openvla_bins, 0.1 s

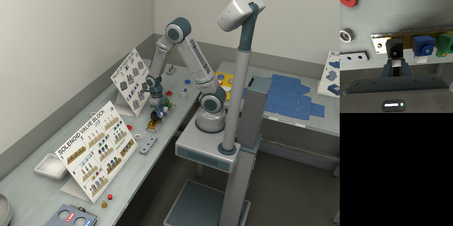R -56 3 1757, 15 83 54, 40 -54 74, 25. Base. Camera 1148, 1 -80 -60

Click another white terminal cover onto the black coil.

128 129 129 128 128 128 31 128 128 128
